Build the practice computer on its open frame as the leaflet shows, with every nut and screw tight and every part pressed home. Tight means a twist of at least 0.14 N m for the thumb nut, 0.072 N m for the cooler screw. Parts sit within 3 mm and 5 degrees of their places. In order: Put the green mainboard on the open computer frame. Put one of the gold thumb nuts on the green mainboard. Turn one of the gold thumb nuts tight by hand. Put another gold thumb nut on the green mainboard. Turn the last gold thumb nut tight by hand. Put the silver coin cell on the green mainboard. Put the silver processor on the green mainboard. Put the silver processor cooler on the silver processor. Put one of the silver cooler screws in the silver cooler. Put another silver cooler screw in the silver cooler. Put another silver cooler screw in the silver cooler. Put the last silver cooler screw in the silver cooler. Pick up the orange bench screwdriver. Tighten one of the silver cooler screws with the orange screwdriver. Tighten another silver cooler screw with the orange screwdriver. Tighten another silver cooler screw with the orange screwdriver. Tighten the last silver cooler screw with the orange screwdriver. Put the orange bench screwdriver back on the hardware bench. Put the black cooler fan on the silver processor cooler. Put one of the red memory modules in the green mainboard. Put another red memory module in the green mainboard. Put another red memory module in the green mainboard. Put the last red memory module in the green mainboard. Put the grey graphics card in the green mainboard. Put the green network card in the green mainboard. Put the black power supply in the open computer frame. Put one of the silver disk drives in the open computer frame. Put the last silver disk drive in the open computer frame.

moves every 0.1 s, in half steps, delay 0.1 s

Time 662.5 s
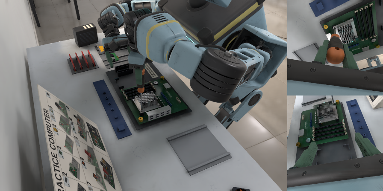C542 R469655472533557425408500460090e472636586 L490636418501600500528499596032e533584355

L500508500500536500500
L499508498502536499500
L499508498502534499500
L500508500500534500500
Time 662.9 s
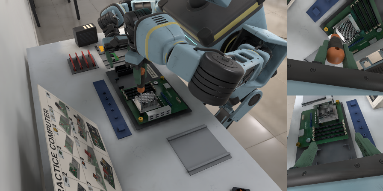C542 R469655472533557425408500460090e472636586 L490636418501600500552499585032e532587354

L500508500500536500500
L500508500500536500500
L500508500500536500500
L500508500500536500500
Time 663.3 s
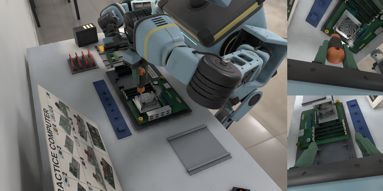C542 R469655472533557425408500460090e472636586 L490636418501600500573499569032e531589354

L500508500500534500500
L500508500500534500500
L500508500500536500500
L498508497502536499500
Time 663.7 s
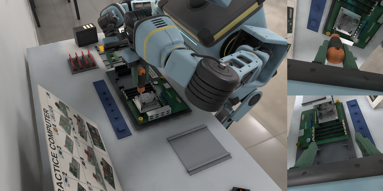C542 R469655472533557425408500460090e472636586 L490636419501600499588500547032e531591354

L499508498502536499500
L502508499501536502500
L502508499501536502500
L500508500500534500500
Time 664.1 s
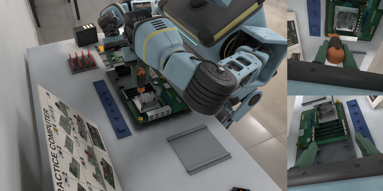C542 R469655472533557425408500460090e472636586 L490636418500600500598500522032e530593353

L500508500500534500500
L500508500500536500500
L500508500500536500500
L500508500500534500500
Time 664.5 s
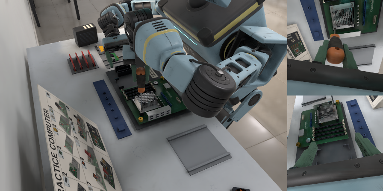C542 R469655472533557425408500460090e472636586 L490636418500600499600500496032e530595354

L500508500500534500500
L498508497502536499500
L498508497502536499500
L500508500500536500500
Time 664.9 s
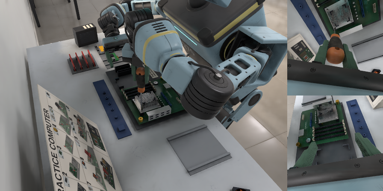C542 R469655472533557425408500460090e472636586 L490636418500600500595500470032e529597353

L501508502498536501500
L500508500500534500500
L500508500500534500500
L500508500500536500500
